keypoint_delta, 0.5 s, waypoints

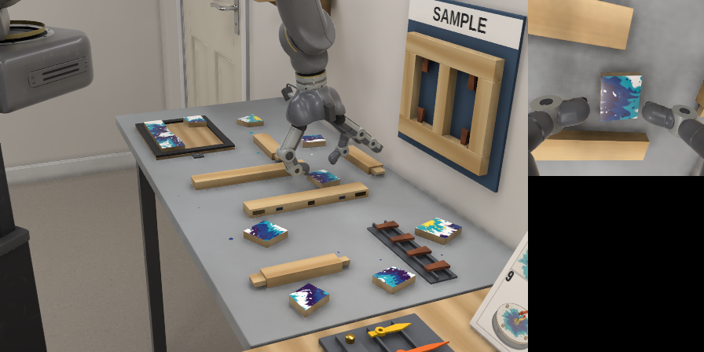R 114 499 1190, 12 99 7, 87 -14 48, 49, tips 0 -37 159, 30 125 156, 0 35 160, -30 125 157. Base. Camera 1355, 0 40 92, 100 0 0

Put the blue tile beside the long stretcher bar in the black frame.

R509523503497500498505498501t500500500i500500500m500500500r500500500 B500500500
